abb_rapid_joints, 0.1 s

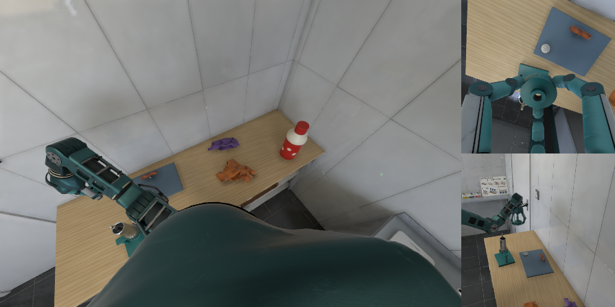R joints -40 44 80 33 -92 138, 466 411 349, 3 8 -100, 4 -100 -8, 51, tips 0 -33 151, 30 17 152, -30 17 151. Torso joints 842. Base. Camera 97 -22 924, 52 -18 -84, -32 -95 0
MoveAbsJ [-40.1,44.4,79.7,32.6,-91.7,138.0], vmax, fine, tool0;
g_MoveTo 51.2;
Set_thumb [0.0,-33.3,151.3];
Set_index [29.7,17.2,151.7];
Set_middle [-29.5,17.0,151.2];
Set_torso [841.7];
Set_base [0.0,0.0,0.0];

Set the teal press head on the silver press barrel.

MoveAbsJ [-40.7,42.0,83.3,37.5,-96.8,133.5], vmax, fine, tool0;
g_MoveTo 36.5;
Set_thumb [0.0,-12.1,142.6];
Set_index [1.8,0.8,138.0];
Set_middle [-3.5,2.0,139.2];
